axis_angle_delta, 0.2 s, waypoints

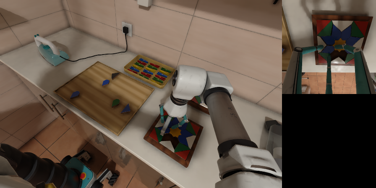R 452 -405 51, 0 0 -100, -49 -87 0, 46, tips 0 -29 199, 25 15 200, -25 15 200. Base. Camera 144 -430 598, 56 31 -76, 54 -84 5

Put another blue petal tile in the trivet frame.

position: -0.4 2.6 1.3; rotation: 0.03 0.02 1.00 2.9; gripper: 4.9; thumb: 0.0 -0.2 0.0; index: 0.2 0.0 0.0; middle: -0.2 0.1 0.0
base: 0.0 0.0 0.0
